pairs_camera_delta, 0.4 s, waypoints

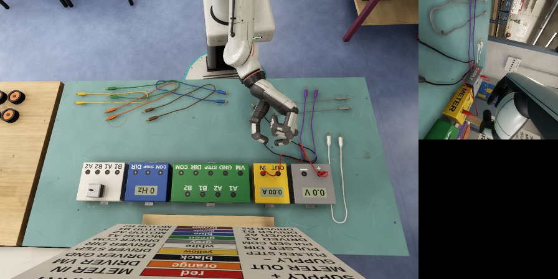R 189 19 661, -14 98 11, 98 16 -13, 5, tips 24 47 155, 25 86 157, 9 62 105, -14 57 94, -30 55 85. Base. Camera 774, -5 -32 -95

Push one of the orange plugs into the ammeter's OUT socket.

position x=+5 y=-39 z=-15 rotation rx=+6.0 ry=+1.2 rz=-0.3 grip=-1 thumb thumb_x=+0 thumb_y=+1 thumb_z=+0 index index_x=+0 index_y=+0 index_z=+0 middle middle_x=+0 middle_y=+0 middle_z=+0 ring ring_x=+0 ring_y=+0 ring_z=+0 little little_x=+0 little_y=+0 little_z=+0
